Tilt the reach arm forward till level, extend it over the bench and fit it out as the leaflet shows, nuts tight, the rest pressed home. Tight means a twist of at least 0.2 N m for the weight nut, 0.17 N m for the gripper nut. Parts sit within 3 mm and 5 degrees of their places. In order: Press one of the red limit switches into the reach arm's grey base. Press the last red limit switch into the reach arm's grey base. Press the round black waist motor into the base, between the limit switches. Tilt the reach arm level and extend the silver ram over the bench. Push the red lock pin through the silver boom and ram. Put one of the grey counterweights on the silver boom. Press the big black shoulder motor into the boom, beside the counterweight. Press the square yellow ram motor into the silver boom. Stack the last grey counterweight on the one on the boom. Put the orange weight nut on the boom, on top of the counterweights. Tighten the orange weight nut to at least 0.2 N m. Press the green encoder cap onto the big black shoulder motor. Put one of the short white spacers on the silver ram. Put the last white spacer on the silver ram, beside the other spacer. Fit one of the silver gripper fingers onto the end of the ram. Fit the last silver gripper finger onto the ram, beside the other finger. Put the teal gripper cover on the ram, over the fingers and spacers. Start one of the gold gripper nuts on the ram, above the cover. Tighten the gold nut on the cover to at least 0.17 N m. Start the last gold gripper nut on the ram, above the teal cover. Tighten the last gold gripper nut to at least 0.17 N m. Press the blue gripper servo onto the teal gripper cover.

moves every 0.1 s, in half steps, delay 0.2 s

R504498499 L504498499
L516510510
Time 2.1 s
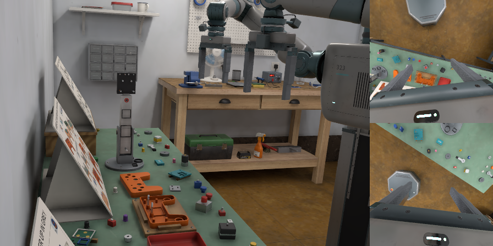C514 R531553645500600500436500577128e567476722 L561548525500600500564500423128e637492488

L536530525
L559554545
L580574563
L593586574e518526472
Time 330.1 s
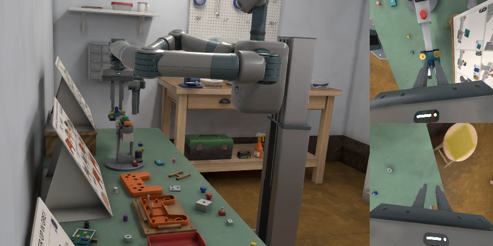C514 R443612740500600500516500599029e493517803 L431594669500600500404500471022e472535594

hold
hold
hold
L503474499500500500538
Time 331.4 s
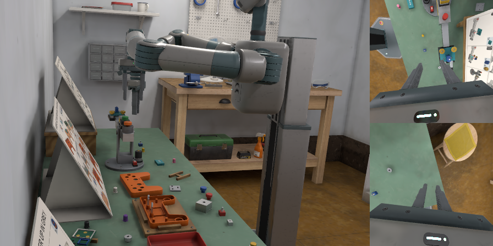C514 R443612740500600500516500599029e493517803 L450583674499600500404499471060e473528593

hold
hold
hold
hold
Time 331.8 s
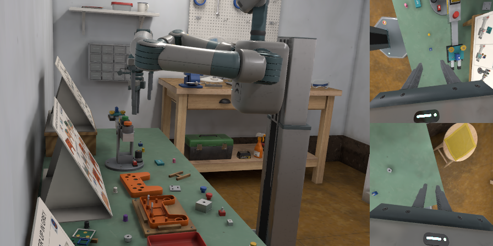C514 R443612740500600500516500599029e493517803 L456582676500600500404499471060e473528594

hold
hold
hold
hold
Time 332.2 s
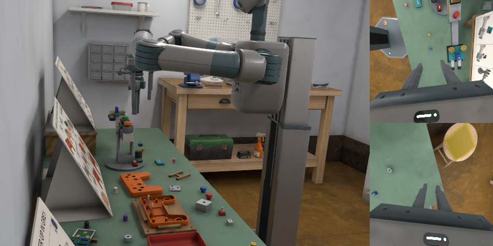C514 R443612740500600500516500599029e493517803 L456582676500600500404500471060e473528594

hold
hold
hold
hold
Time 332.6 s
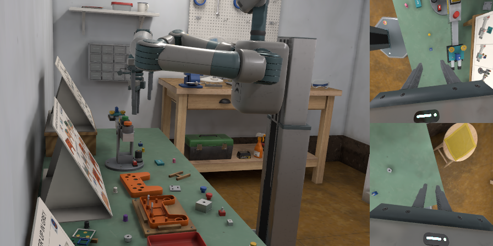C514 R443612740500600500516500599029e493517803 L456582676500600500404500471060e473528594

done
